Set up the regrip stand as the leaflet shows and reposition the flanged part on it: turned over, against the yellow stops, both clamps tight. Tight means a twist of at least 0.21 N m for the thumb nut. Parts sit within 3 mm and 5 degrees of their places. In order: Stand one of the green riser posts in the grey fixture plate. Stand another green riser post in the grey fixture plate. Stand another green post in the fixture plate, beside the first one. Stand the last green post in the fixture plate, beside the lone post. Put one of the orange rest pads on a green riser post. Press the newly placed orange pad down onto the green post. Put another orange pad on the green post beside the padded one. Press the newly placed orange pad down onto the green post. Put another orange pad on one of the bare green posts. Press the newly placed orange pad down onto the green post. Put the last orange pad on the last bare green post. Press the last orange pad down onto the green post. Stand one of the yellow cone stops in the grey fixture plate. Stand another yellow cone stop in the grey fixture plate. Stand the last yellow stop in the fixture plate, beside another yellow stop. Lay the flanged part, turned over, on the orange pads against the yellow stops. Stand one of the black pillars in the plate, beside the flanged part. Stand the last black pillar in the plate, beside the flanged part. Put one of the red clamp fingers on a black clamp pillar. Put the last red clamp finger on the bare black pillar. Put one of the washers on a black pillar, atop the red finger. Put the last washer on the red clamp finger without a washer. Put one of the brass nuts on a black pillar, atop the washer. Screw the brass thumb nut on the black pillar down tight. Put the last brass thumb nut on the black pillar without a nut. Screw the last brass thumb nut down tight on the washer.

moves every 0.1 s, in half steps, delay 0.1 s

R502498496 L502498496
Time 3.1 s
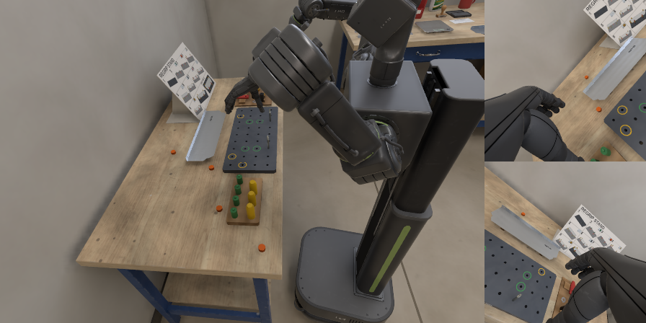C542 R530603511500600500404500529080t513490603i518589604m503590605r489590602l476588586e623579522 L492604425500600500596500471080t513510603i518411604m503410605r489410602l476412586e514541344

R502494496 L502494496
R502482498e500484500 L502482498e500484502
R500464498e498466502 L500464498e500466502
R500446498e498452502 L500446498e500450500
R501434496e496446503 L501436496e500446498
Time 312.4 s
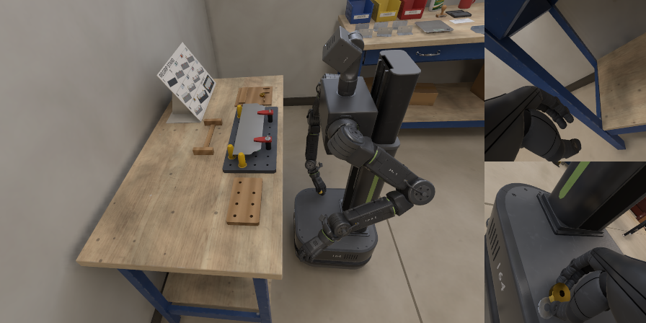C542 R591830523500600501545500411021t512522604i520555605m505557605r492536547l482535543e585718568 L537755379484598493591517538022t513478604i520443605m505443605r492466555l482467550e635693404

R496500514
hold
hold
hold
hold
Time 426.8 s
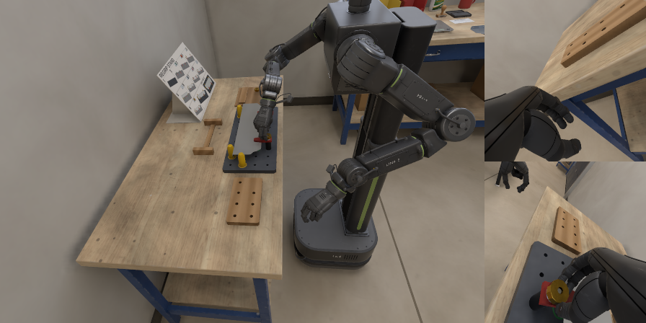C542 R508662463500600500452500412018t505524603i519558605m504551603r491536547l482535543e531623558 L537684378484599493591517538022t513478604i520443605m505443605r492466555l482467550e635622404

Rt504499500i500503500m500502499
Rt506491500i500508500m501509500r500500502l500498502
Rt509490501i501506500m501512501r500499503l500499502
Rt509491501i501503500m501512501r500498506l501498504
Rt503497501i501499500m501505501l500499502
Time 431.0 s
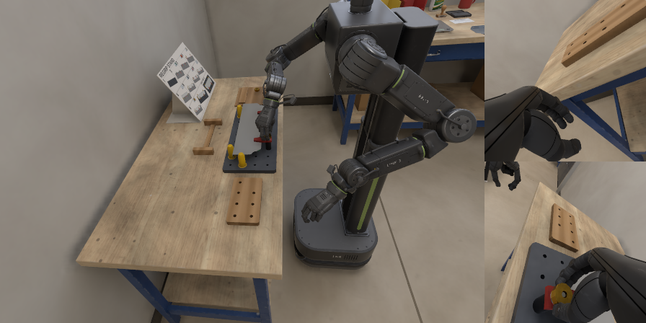C542 R510662462500600500444500417020t508521604i521552605m505556606r492535548l482534543e531624557 L538684377484599493591517538022t513478604i520443605m505443605r492466555l482467550e635622404

Rt506515496i498494498m501490496
Rt498500500i499499500m503501501r500499500l500499501
Rt498498500i499500500m503502501
Rt499498500i499500500m501502500
Rt500498499i499500499m501503499
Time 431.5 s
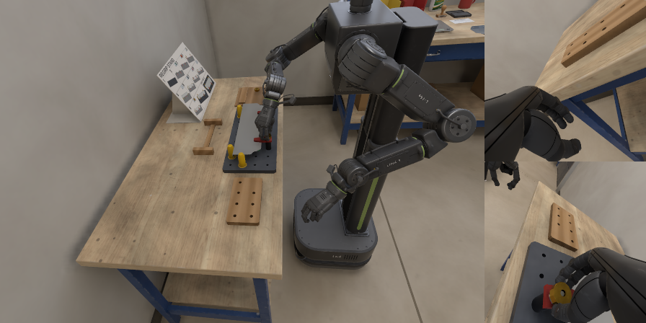C542 R510662463500600500444500417022t508520604i522554605m504556606r492535547l482534543e531624557 L537684378484599493591517538022t513478604i520443605m505443605r492466555l482467550e635622404

Rt500498499i499501499m500503499
R502500502t502493500i499508500m500508500r500500502l500500501
Rt503492501i500513500m500509500r500499505l501499504
Rt503494501i499511500
Rt503497501i499505500
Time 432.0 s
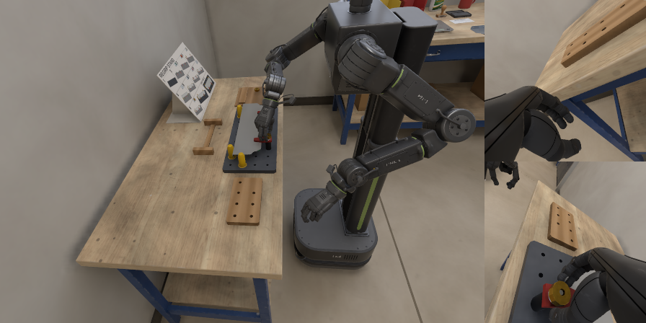C542 R509662463500600500444500417034t509515604i521561605m505563606r492534549l481534544e531624557 L537684378484599493591517538022t513478604i520443605m505443605r492466555l482467550e635622404

Rt502499500i499500500r500500502l500500501
Rt501500500i500499500r500500502l500500501
Rl500500501
Rr500500502l500500501
Rl500500501
Rl500500501
Rl500500501
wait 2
R502500500500462500500t500501500m500499500
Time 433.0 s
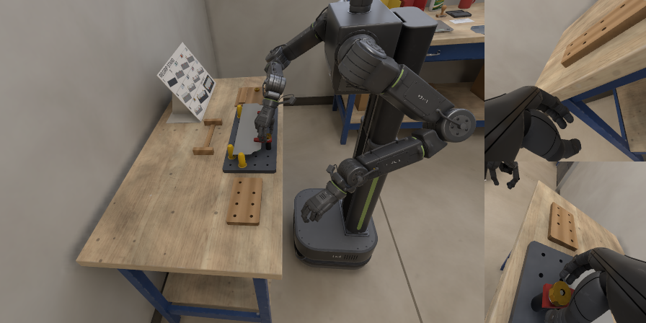C542 R509662463500600500444500417044t512511605i520568605m505568606r492534555l482533549e531624557 L537684378484599493591517538022t513478604i520443605m505443605r492466555l482467550e635622404

R504500501500424500500t501509499i500496500m500495499r500500499
R502500502500396500500t500502500i500498500m500497500r499500500
R500498502498384498500t500506499i500497500m500497499
R498496502498382498500t500499500m500499500r500500501
R498494500496386498500m500500501
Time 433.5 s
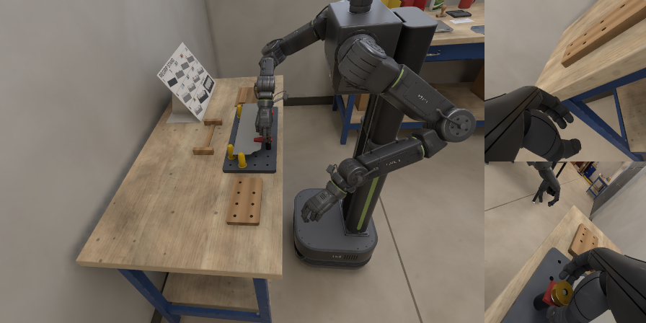C542 R510663463499600501481501402037t513515604i520565605m505564605r491533555l482533549e526615558 L537684378484599493591517538022t513478604i520443605m505443605r492466555l482467550e635622404

R500494500496418499500m500501500
R502494498496454499500
hold
hold
hold
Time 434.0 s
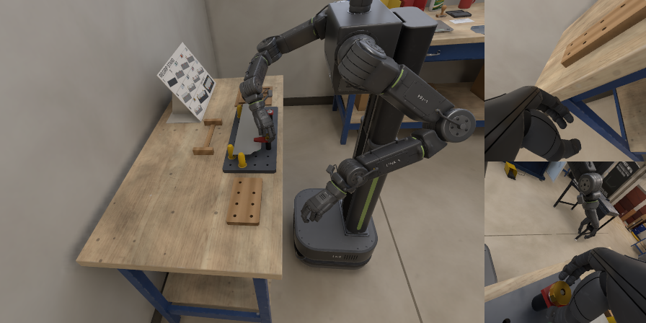C542 R509662463500600500541500409037t513515604i520564605m505565605r492533556l482533550e521611553 L537684378484599493591517538022t513478604i520443605m505443605r492466555l482467550e635622404

hold
Rt500505500i500495500m500496500
hold
Ri500495500m500496500
Rt500503500i500495500m500496500
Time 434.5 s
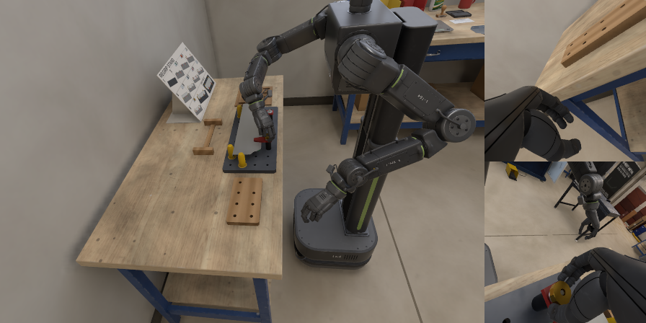C542 R509662463500600500541500409029t513519604i520560605m505561605r492533556l482533550e521611552 L537684378484599493591517538022t513478604i520443605m505443605r492466555l482467550e635622404

Rt500503500i500495500m500496500
Rt500503500i500495500m500496500
Rt500498500i499500500m500496500
Rt500501500i500498500m500501500
Rt501512497i499493498m500496498r500500499
Rt502523493i499487496m500491496r500500497l501500498
Rt503529489i498484495m499486495
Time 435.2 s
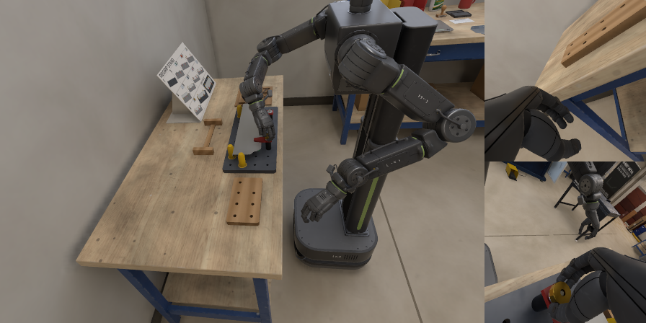C542 R509662463500600500541500409024t513520604i520556606m505557605r492533556l482533550e521611552 L537684378484599493591517538022t513478604i520443605m505443605r492466555l482467550e635622404

hold
R502498500500510500500i497484495r500500498l501500498
R500498500500528500500t503528489r500500498
R500498502500546500500t502525491i497487495m500489495r500500498l500500498
R500500502500556500500t503527490i497486495m500488495r500500498l500500498
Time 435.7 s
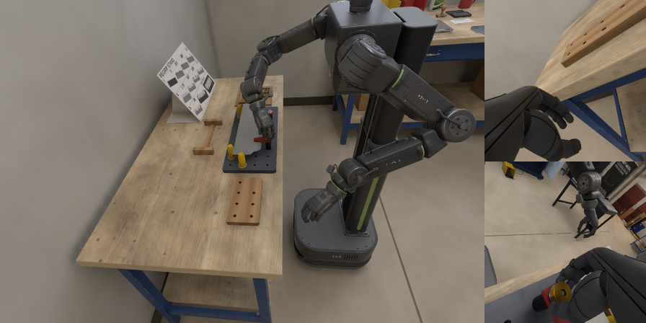C542 R510662463500600500536500407021t512522604i521554606m504556605r492533552l483533547e522611553 L537684378484599493591517538022t513478604i520443605m505443605r492466555l482467550e635622404

R500498500500550500500t505528489m500486494r500500498
R498498500498534500500t508528489r500500498l500501498
Ri497485495r500501498
hold
Rt511528489l500501499
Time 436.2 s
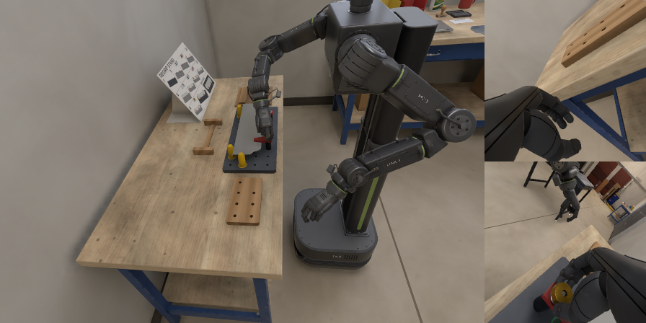C542 R510662463500600500509500400020t507522604i521554605m504556605r492533549l482534544e523612557 L537684378484599493591517538022t513478604i520443605m505443605r492466555l482467550e635622404

hold
R498498502500504502500t512528489i497485494r500501499
R498498502500516500500
R498498502500530500500
R498498500500528500500t513528489r499501499
Ri496484494
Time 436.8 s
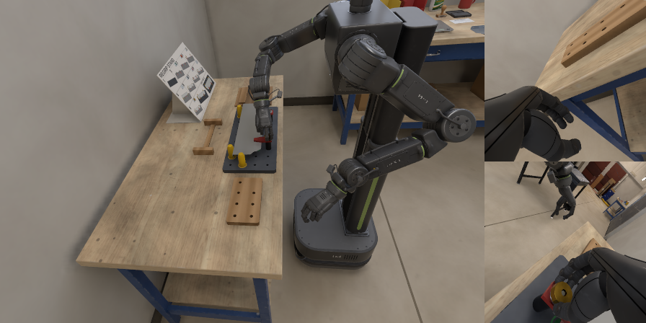C542 R510662463500600500504500400020t508523604i522554605m504556605r492535547l482535543e524612558 L537684378484599493591517538022t513478604i520443605m505443605r492466555l482467550e635622404

hold
Rt514528488i496483493m500489495r500501500
hold
hold
R504498502500516500500
R504498502500526500500
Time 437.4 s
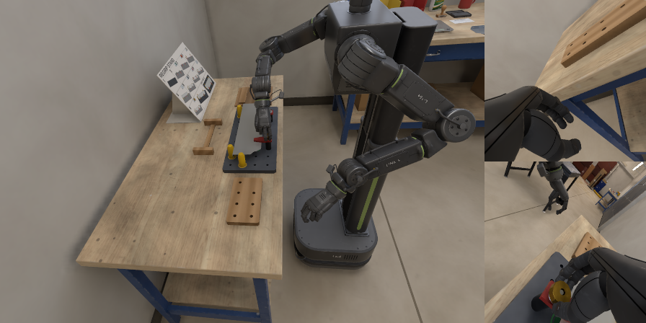C542 R509662463500600500494500400019t509522604i522554605m505554604r492536547l482535543e525613558 L537684378484599493591517538022t513478604i520443605m505443605r492466555l482467550e635622404

R504498501500526500500t515529488
hold
hold
Rt517529487i496483493
hold
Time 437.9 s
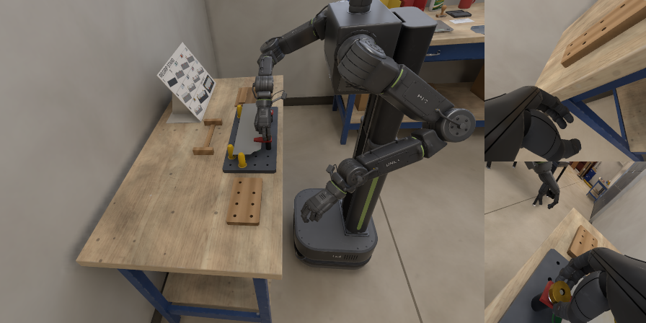C542 R509662463500600500482500402019t508523604i522554605m505554604r492536547l482535543e526615559 L537684378484599493591517538022t513478604i520443605m505443605r492466555l482467550e635622404

hold
Rt510515496i497491497m500494498
Rt499500500i500499500m500499500
Rt500499500i500501500m500501500
R504500502t501499500i500502500m500502500
Rt502499500i500502500m500502500
Rt502498500i500503500m500502500
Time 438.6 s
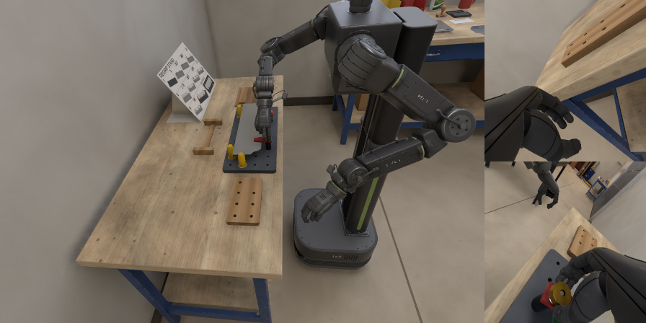C542 R509662463500600500482500402024t507520604i522556605m505557605r492536547l482535543e526615559 L537684378484599493591517538022t513478604i520443605m505443605r492466555l482467550e635622404

Rt504492500i500508500m500509500r500498502l500500502
Rt504490500i499510500m500512500r500498503l500499503
Rt503493500i499508500m500509500r500498506l500498505
Rm500503501
Rt501500501i499502500l500500502
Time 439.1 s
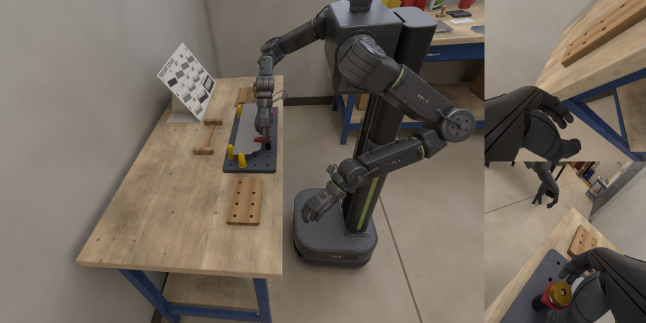C542 R509662463500600500481500402044t511511604i521566605m505568605r492534552l482533547e526615559 L537684378484599493591517538022t513478604i520443605m505443605r492466555l482467550e635622404

Rm500499500r500500502l501500501
Rr500500502l501500501
Rt501500500
Rl500500501
Rl500500501
R502482502
R501450506
R500436530
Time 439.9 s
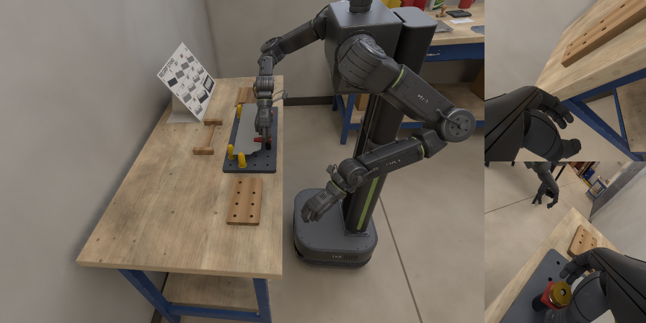C542 R509662463500600500481500402044t513511605i520568605m505567605r492534555l482533550e526615559 L537684378484599493591517538022t513478604i520443605m505443605r492466555l482467550e635622404

R499448568e512458562
R498474605502498500500
R498496627
R498508637500498500500
R496512639500498500500
